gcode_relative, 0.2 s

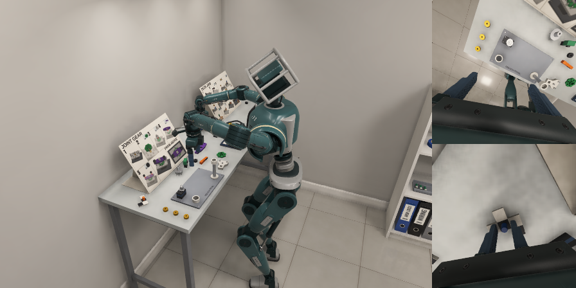R 533 -436 23, 0 0 -100, -68 -74 0, 29. L 376 277 265, 0 0 -100, 0 -100 0, 110. Base. Camera 11 1468 1096, 18 -83 -52, -98 -20 -3

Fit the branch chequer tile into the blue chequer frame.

T1 G91 G1 X0.6 Y-0.6 Z-0.5 A0.0 B0.0 C0.0 S0.0
